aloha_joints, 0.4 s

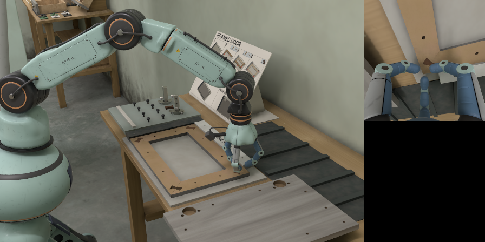R joints 33 49 67 6 56 -81, 508 -348 24, 0 0 -100, 71 70 0, 24, tips 0 -19 132, 18 10 133, -17 10 133. Torso joints 255. Base. Camera -71 -1340 699, 34 84 -41, 92 -40 -5
[0.581, 0.859, 1.174, 0.102, 0.982, -1.414, 0.17, 0.000, -0.019, 0.132, 0.018, 0.010, 0.133, -0.017, 0.010, 0.133, 0.255, 0.000, 0.000, 0.000]

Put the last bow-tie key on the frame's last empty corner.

[0.547, 0.778, 1.280, 0.098, 0.954, -1.389, 0.30, 0.000, -0.029, 0.133, 0.026, 0.015, 0.133, -0.026, 0.015, 0.133, 0.255, 0.000, 0.000, 0.000]
